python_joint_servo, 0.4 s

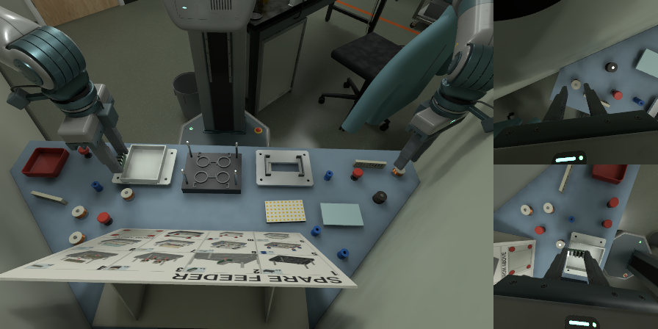R joints 103 36 -108 106 -83 78 -26, 589 -174 97, 0 -1 -100, -100 -7 0, 43. L joints 90 76 -95 102 -95 82 -124, 545 545 61, 8 4 -100, 50 -87 0, 41. Torso joints 639. Base. Camera 921 121 578, -56 1 -83, -1 100 2
right.servo_j([1.797, 0.623, -1.882, 1.844, -1.444, 1.360, -0.460])
right.gripper.move(0.043)
left.servo_j([1.572, 1.329, -1.660, 1.772, -1.661, 1.430, -2.168])
left.gripper.move(0.041)
torso.move(0.639)
base.move(0.000, 0.000, 0.000)

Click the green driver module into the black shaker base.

right.servo_j([1.813, 0.389, -1.835, 1.782, -1.380, 1.363, -0.263])
right.gripper.move(0.033)
left.servo_j([1.574, 1.330, -1.659, 1.774, -1.659, 1.433, -2.168])
torso.move(0.638)
